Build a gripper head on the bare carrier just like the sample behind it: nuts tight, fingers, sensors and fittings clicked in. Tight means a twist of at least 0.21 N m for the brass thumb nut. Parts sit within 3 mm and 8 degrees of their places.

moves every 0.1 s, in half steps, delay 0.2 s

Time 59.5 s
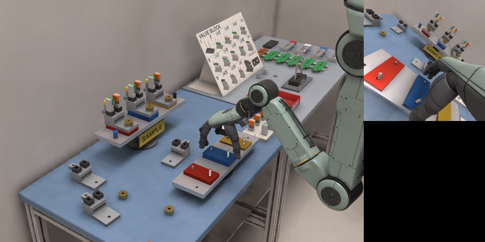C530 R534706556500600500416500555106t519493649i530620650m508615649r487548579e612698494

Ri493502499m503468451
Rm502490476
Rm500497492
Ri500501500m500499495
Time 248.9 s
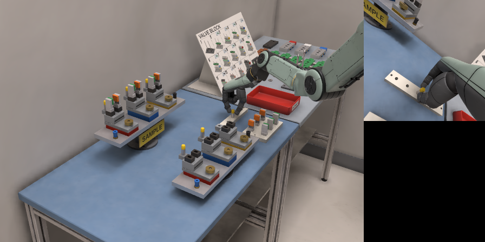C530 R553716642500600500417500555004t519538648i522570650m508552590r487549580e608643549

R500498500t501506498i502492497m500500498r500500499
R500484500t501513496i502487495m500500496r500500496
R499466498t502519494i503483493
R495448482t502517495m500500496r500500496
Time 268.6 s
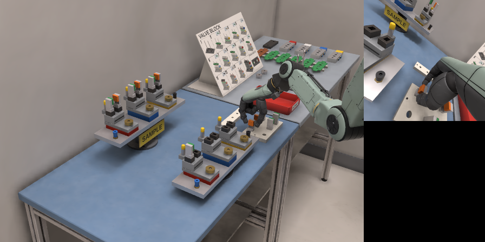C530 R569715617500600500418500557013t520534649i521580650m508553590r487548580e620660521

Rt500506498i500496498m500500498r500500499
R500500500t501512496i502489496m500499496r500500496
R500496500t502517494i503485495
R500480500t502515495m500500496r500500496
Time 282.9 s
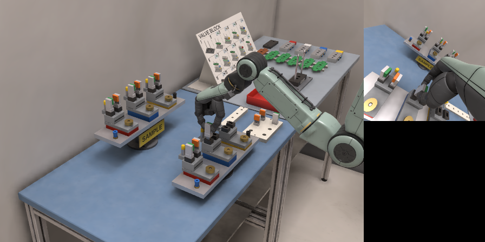C530 R524685557500600500420500560007t521539648i522574650m508555576r487551568e615664498

R498500501
hold
hold
hold
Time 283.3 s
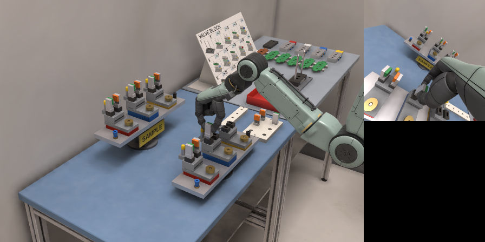C530 R524684557499600500420500560007t521539648i522574650m508555576r487551568e615664498

R502502499
hold
R500500500
R500494500t501516496
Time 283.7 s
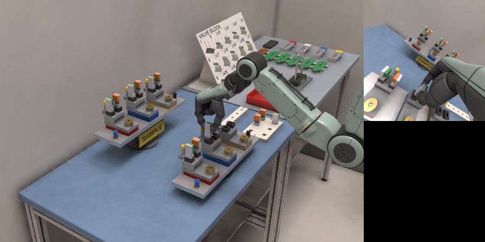C530 R524684557500600500420500560007t521539648i522574650m508555576r487551568e615664498

R502488499
hold
R500494500
hold
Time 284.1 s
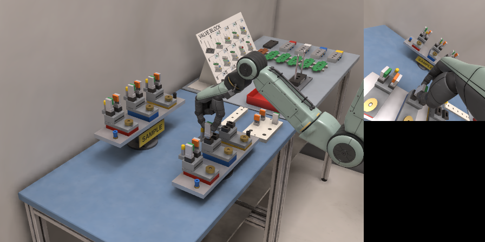C530 R524683557500600500420500560007t521539648i522574650m508555576r487551568e615664498

hold
R500500500
R502502499500498500500
R502504499500494500500
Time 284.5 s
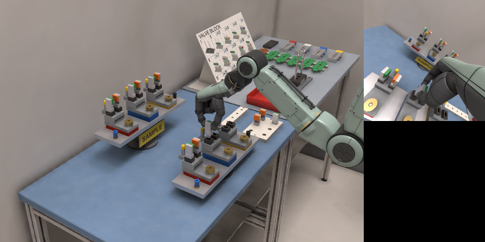C530 R524683557500600500420500560007t521539648i522574650m508555576r487551568e614664498

R500504500500494500500
R500504500
R499506503
R499506503
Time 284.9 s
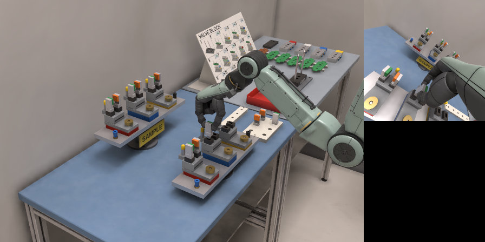C530 R525683557500600500418500557007t521539648i522574650m508555576r487551568e615664498

R500506500
R502506499
R502508499
R500510500
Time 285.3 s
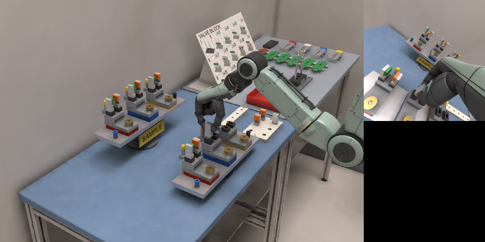C530 R524685557500600500418500557007t521539648i522574650m508555576r487551568e615664498

R500510500
R500506500
hold
hold
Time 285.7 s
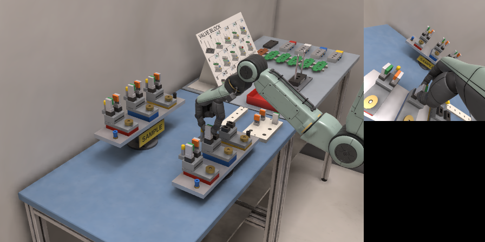C530 R525687557500600500418500557007t521539648i522574650m508555576r487551568e616665498

Rt503525491i504474490m500499501
R500502500t504533486i506467485
R500504500
Rt504534485i506466484m500500499
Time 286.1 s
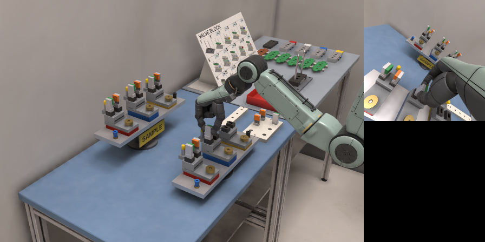C530 R524687557500600500418500557006t521539648i522573650m508554576r487551568e616665498

R500504500t504534486
R500506500
R500508500
R500510500
R500512500
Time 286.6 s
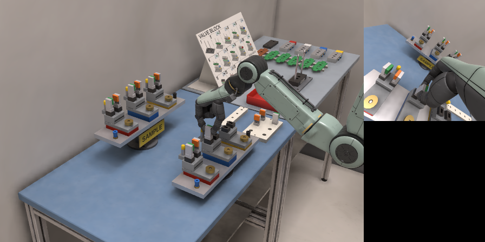C530 R524687557499600500418500557005t521539648i521573650m509554576r487551568e616665498

R500514500
R500518500
R500520500
R500522500
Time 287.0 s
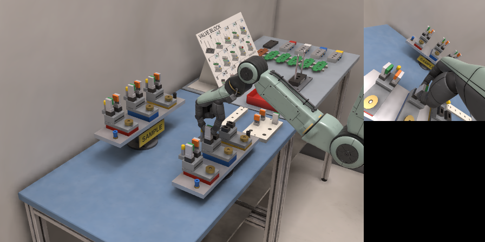C530 R524687557499600500418499557005t521539648i521573650m509554575r487551568e616665497

R500524500
hold
R498502501499500498500
hold
